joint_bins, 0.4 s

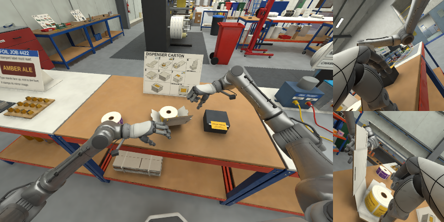R joints 41 48 -20 92 118 -77 -58, 625 -186 990, -2 50 -87, -4 87 50, 40, tips 9 -10 133, 23 45 69, 7 47 80, -11 43 71. L joints 22 38 -35 131 86 -44 -30, 451 -18 949, 2 -67 -74, -6 74 -67, 77, tips 9 8 134, 24 -86 135, 7 -85 136, -12 -86 131. Torso joints 724. Base. Camera 137 -8 1427, 72 -7 -69, -9 -100 0

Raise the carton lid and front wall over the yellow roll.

128 128 128 128 128 128 128 99 128 128 128 128 128 128 128 128 128 128 128 128 141 127 132 119 135 125 124 191 128 128 128 128 128 128 128 128 128 131 127 127 128 128 128 128
